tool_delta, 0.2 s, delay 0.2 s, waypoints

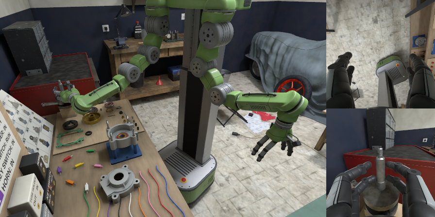R -580 462 968, -72 0 70, 70 0 72, 30, tips 19 -27 146, 18 19 145, -18 19 145, -18 -19 145. L 470 598 594, 0 100 0, -98 0 -20, 126, tips 18 74 147, 18 -74 147, -18 -74 147, -18 74 147. Base. Camera 645, 0 52 85, 100 1 0

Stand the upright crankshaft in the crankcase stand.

R500500500490499500506t500501501i500507502m500507502r500492501 L500500500500499500500 B501500500
